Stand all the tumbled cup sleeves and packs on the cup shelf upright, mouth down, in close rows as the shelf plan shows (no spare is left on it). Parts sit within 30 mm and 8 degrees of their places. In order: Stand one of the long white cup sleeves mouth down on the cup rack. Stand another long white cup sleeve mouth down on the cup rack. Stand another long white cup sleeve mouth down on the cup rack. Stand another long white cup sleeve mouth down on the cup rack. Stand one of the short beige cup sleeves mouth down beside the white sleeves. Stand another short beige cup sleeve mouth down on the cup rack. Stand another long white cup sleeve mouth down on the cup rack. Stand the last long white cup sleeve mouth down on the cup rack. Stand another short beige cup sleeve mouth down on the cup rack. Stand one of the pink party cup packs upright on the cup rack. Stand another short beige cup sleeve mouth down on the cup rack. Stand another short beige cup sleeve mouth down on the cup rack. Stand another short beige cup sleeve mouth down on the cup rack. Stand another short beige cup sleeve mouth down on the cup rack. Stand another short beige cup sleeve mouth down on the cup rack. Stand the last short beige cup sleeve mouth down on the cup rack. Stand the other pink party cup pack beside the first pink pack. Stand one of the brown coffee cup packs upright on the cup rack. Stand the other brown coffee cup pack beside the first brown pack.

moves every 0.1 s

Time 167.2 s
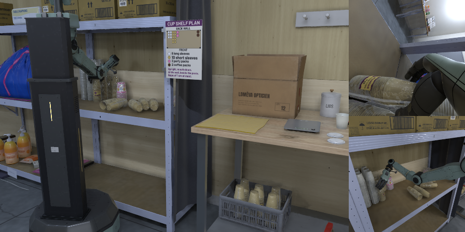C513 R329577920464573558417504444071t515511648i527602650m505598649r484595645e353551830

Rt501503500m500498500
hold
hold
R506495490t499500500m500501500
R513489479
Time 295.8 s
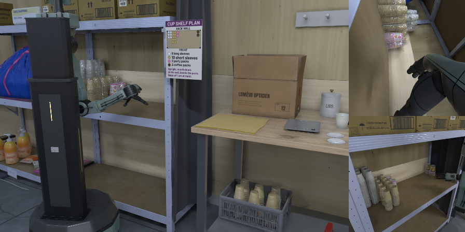C513 R437591783552554566446460574115t519487648i528625649m505626650r484626645e353599740

R471497479504491507500
R478498484503493506500
R489499491502496504500
R497500497
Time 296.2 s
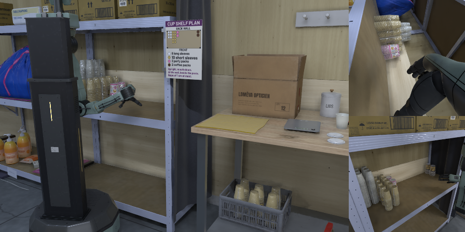C513 R429591777543554573443453568115t519487648i528625649m505626650r484626645e352600739

hold
hold
R500500500
hold
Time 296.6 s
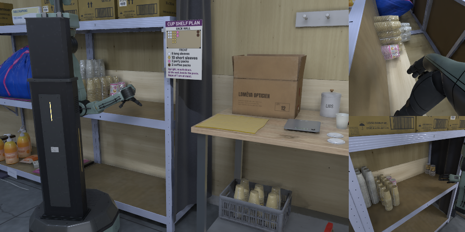C513 R429591777543554573443453568115t519487648i528625649m505626650r484626645e352599738

hold
hold
hold
hold
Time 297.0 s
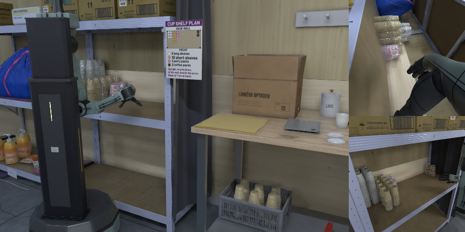C513 R429591777543554573443453568115t519487648i528625649m505626650r484626645e352599738

done
